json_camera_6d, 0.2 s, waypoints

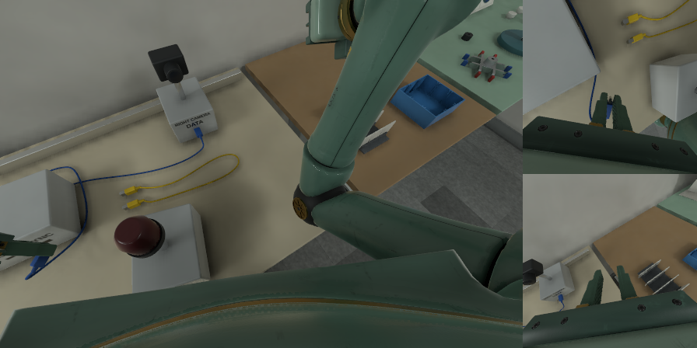R 108 -236 362, -10 -39 92, 99 -11 6, 26. L -405 140 399, 29 37 88, 94 3 -33, 11. Base. Camera 512, 0 -47 -88
{"right": {"position": [0.108, -0.236, 0.362], "rotation": [-0.082, -0.915, -0.395, 0.992, -0.113, 0.058], "gripper": 0.026}, "left": {"position": [-0.405, 0.140, 0.399], "rotation": [0.150, -0.928, 0.342, 0.945, 0.033, -0.325], "gripper": 0.011}, "base": [0.000, 0.000, 0.000]}

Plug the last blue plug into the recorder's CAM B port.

{"right": {"position": [0.108, -0.236, 0.362], "rotation": [-0.082, -0.915, -0.395, 0.992, -0.113, 0.057], "gripper": 0.026}, "left": {"position": [-0.424, 0.155, 0.392], "rotation": [0.072, -0.932, 0.355, 0.933, -0.062, -0.353], "gripper": 0.000}, "base": [0.000, 0.000, 0.000]}
